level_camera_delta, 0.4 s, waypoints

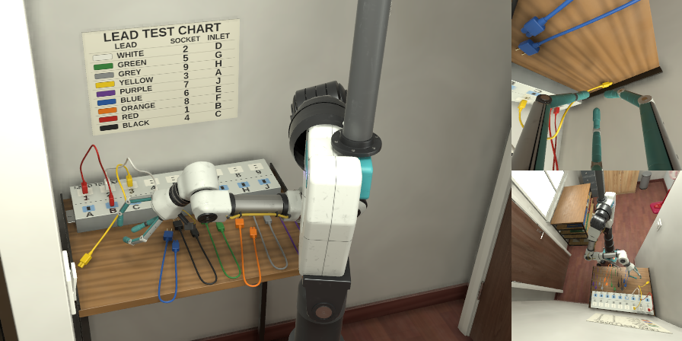R -294 1180 1469, -68 71 21, -62 -39 -68, 35, tips 0 -24 199, 20 12 200, -21 12 200. Base. Camera 2116, 2 56 83, 100 -3 0

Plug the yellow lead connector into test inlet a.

R483499490426558514501t500500500i500500500m500500500 B500500500
